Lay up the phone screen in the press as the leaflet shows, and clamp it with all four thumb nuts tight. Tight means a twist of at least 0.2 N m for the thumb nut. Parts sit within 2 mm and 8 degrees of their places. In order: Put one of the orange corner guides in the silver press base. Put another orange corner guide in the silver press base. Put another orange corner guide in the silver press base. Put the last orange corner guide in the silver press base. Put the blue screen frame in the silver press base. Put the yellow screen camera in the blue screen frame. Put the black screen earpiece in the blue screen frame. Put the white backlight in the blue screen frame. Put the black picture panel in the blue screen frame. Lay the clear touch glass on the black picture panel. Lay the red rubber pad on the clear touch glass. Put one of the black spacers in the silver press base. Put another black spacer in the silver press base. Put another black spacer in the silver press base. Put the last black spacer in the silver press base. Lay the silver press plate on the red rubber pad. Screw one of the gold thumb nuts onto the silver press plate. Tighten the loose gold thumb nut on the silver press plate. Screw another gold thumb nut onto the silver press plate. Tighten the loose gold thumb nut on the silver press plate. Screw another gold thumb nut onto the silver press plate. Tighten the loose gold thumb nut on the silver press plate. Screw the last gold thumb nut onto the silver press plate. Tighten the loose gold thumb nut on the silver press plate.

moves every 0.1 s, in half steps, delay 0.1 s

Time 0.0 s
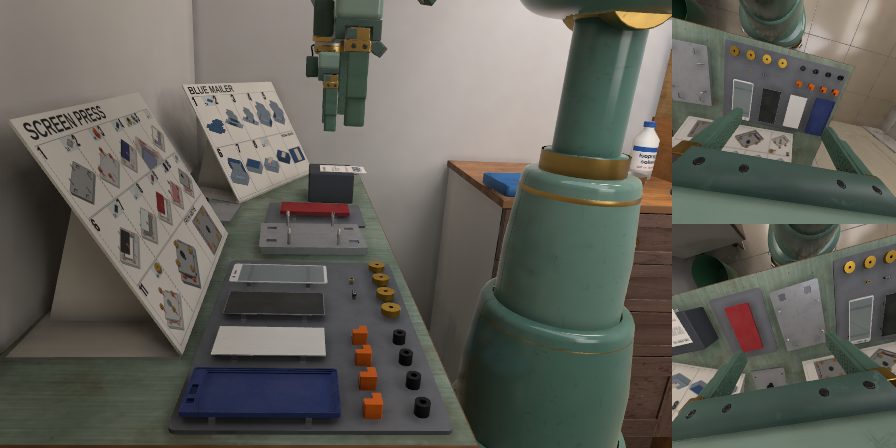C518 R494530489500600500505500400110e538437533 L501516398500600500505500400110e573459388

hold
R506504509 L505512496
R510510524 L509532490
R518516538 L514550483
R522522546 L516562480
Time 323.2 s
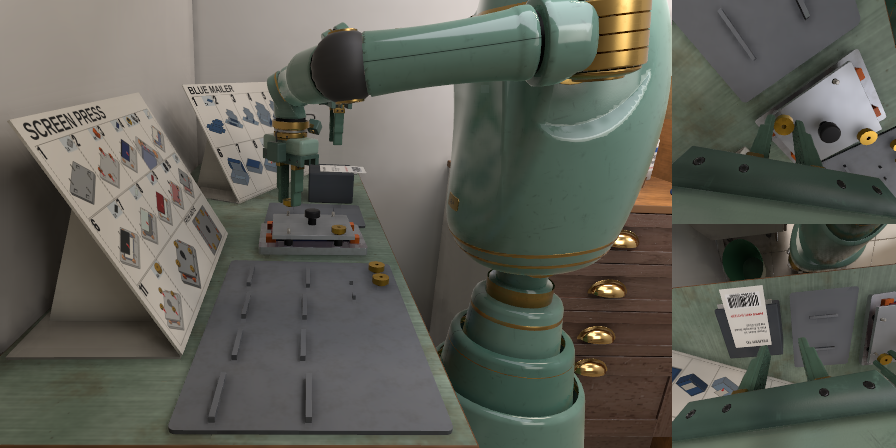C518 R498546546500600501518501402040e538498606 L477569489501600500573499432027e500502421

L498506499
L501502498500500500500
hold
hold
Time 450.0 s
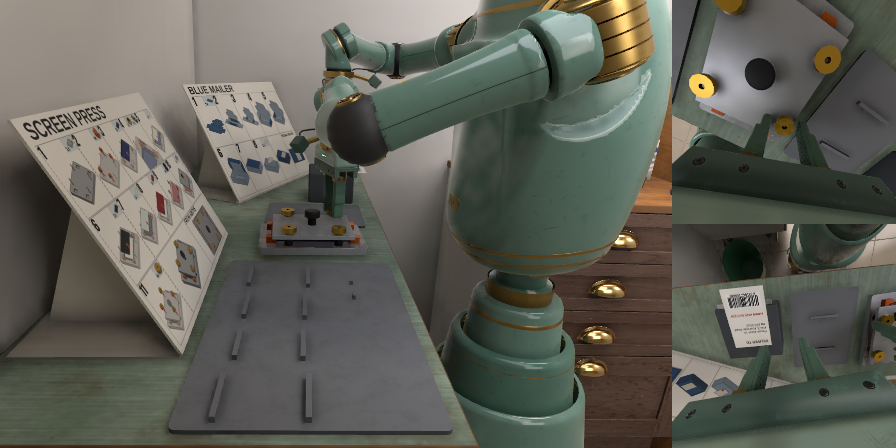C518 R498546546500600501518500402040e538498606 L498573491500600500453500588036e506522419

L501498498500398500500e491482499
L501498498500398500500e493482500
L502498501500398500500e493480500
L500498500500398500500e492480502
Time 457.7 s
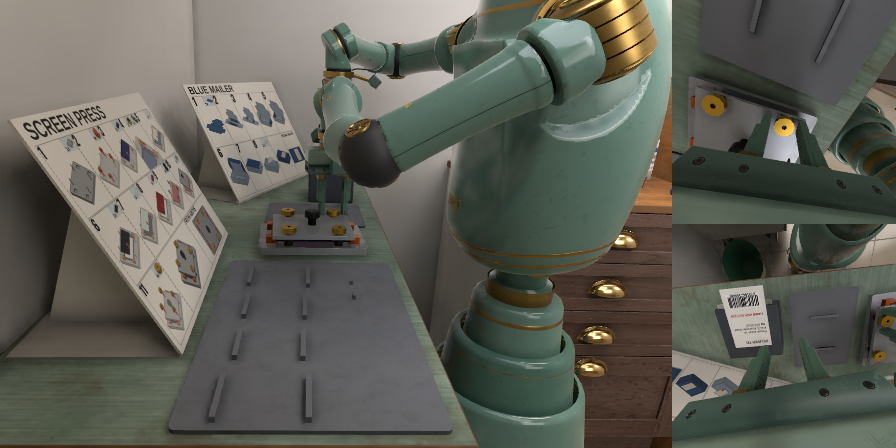C518 R498547546500600501518500402040e538498606 L498573491500600500595500531036e510529420

L501500498500398500500e489484495
L500500500500398500500e491482496
L498498499500400500500e491480496
L501498498500398500500e491482496
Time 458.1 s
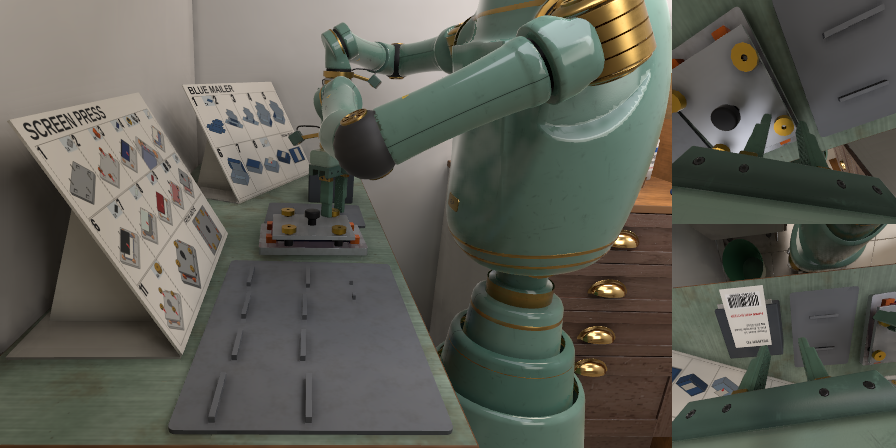C518 R498546546500600501518501402040e538498606 L498573491500600500547500589036e508526419

L501498498500398500500e491484496
L500498500500398500500e491482499
L500498500500400500500e491482499
L500498500500398500500e493482500
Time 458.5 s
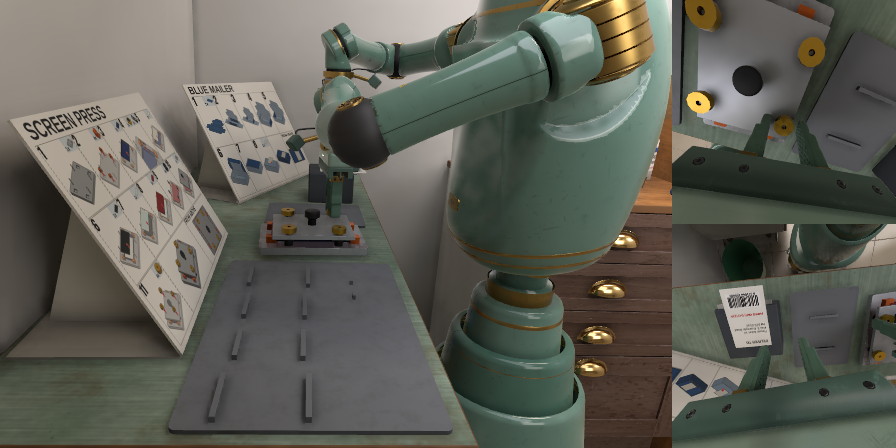C518 R498546546500600501518501402040e538498606 L498573491500600500472500596036e506522419

L501500498500398500500
L503500499500398500500
L502500501500398500500
L500498500501400498500
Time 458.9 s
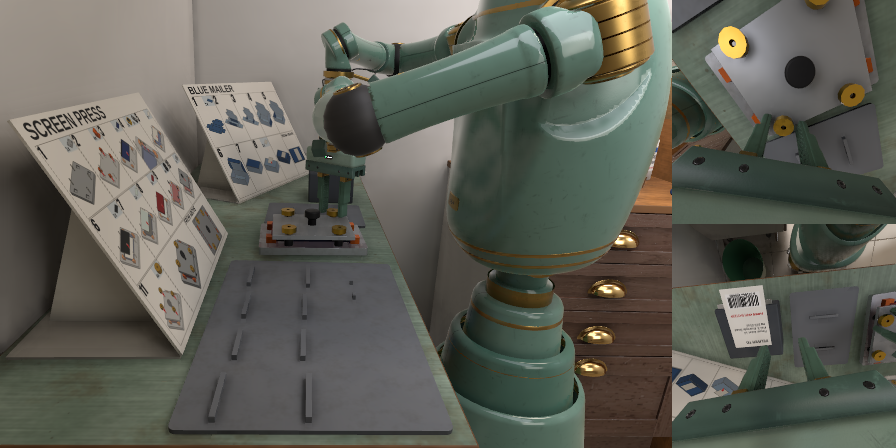C518 R498546546500600501518500402040e538498606 L498573490499600500413499548036e504518418

L500498500501400498500e493484500
L500498500500398500500e494486501
L500498500500398500500
L501500498500400500500
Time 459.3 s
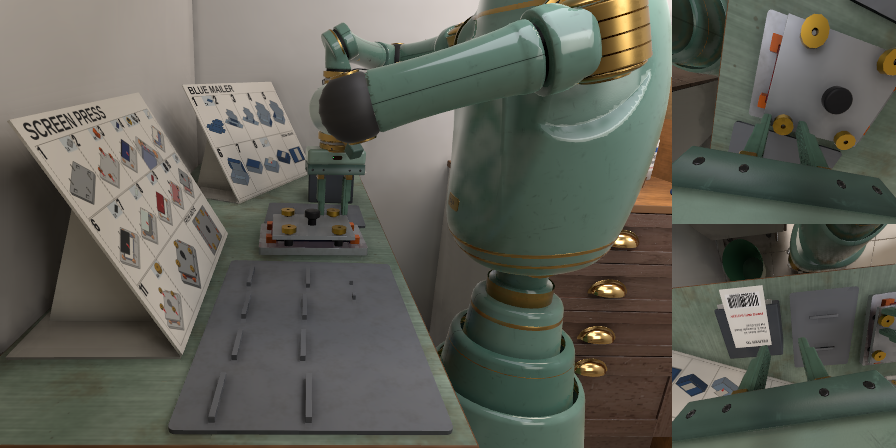C518 R498547546500600501518501402040e538498606 L498573491499600500403500474036e503514418

L501500498500398500500
L500498500501408498500
L500498500501424498500
L502498501500448500500
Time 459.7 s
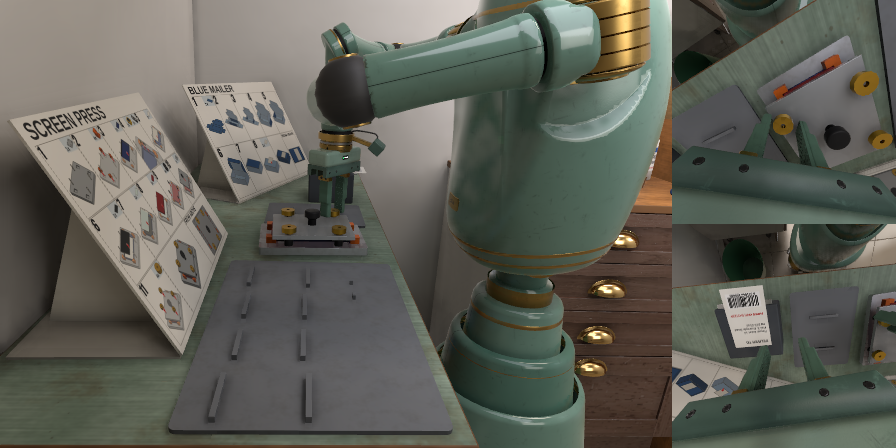C518 R498546546500600501518501402040e538498606 L498573491500600500446500416036e501509419

L502498501500478500500
hold
L501500498500500500500
L501500498500500500464
